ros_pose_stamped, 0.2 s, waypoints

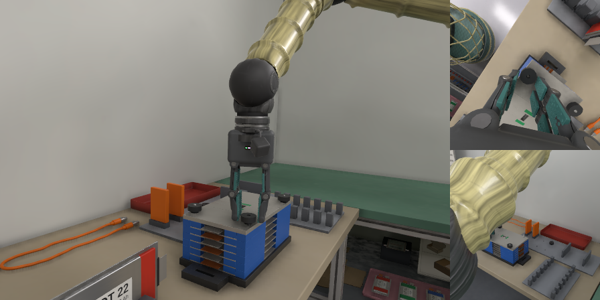R 698 65 950, -1 0 -100, 100 9 -1, 34. Base. Camera 596 612 1130, 27 -96 -13, -96 -27 3
pose: {position: {x: 0.6975, y: 0.0653, z: 0.9504}, orientation: {x: -0.674, y: -0.739, z: 0.004, w: 0.003}}
gripper: {position: 0.0342}
base: {forward: 0.0000, left: 0.0000, turn_left: 0.000}

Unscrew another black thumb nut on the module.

pose: {position: {x: 0.6888, y: 0.0762, z: 0.9502}, orientation: {x: -0.675, y: -0.738, z: 0.003, w: 0.002}}
base: {forward: -0.0001, left: 0.0000, turn_left: 0.000}
